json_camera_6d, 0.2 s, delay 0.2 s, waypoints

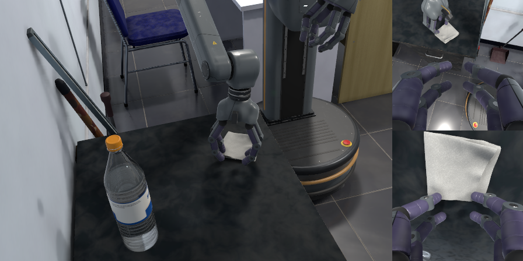R 110 67 1175, -2 88 47, 97 14 -22, 56, tips 22 -40 175, 22 35 175, -22 34 175, -22 -34 175. L 347 -263 1216, -45 82 35, -40 -54 75, 23, tips 22 21 176, 22 -21 176, -22 -21 176, -22 21 176. Camera 817, -10 -78 -62
{"right": {"position": [0.110, 0.067, 1.175], "rotation": [0.260, -0.448, 0.855, 0.965, 0.142, -0.220], "gripper": 0.056, "thumb": [0.022, -0.040, 0.175], "index": [0.022, 0.035, 0.175], "middle": [-0.022, 0.034, 0.175], "ring": [-0.022, -0.034, 0.175]}, "left": {"position": [0.347, -0.263, 1.216], "rotation": [-0.800, -0.197, -0.566, -0.396, -0.536, 0.746], "gripper": 0.023, "thumb": [0.022, 0.021, 0.176], "index": [0.022, -0.021, 0.176], "middle": [-0.022, -0.021, 0.176], "ring": [-0.022, 0.021, 0.176]}}

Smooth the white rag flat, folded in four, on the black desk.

{"right": {"position": [0.104, 0.042, 1.156], "rotation": [0.260, -0.448, 0.856, 0.965, 0.147, -0.216], "gripper": 0.068, "thumb": [0.022, -0.043, 0.176], "index": [0.022, 0.043, 0.176], "middle": [-0.022, 0.043, 0.176], "ring": [-0.022, -0.043, 0.176]}, "left": {"position": [0.346, -0.263, 1.217], "rotation": [-0.800, -0.198, -0.566, -0.396, -0.536, 0.746], "gripper": 0.023, "thumb": [0.022, 0.021, 0.176], "index": [0.022, -0.021, 0.176], "middle": [-0.022, -0.022, 0.176], "ring": [-0.022, 0.021, 0.176]}}
